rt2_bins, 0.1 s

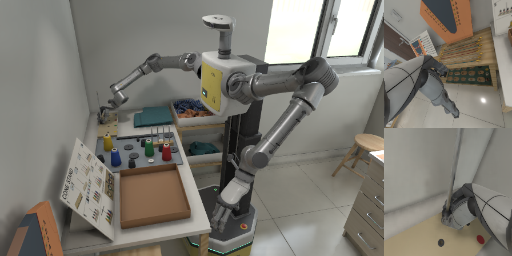R 640 -619 41, 41 23 -89, 48 -88 0, 19, tips 16 34 134, 26 69 136, 6 70 135, -11 44 64. L 378 618 213, 0 0 -100, -92 -40 0, 104, tips 9 10 133, 25 -112 135, 6 -113 135, -11 -113 131. Base. Camera 784 1187 948, -37 -79 -49, -91 42 2

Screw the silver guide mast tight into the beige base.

0 128 128 128 128 129 89 246 128 128 128 128 128 128 128 128 128 128 128 127 128 128 128 128 128 128 0 128 128 128 128 128 128 128 128 128 128 128 128 128 128 128
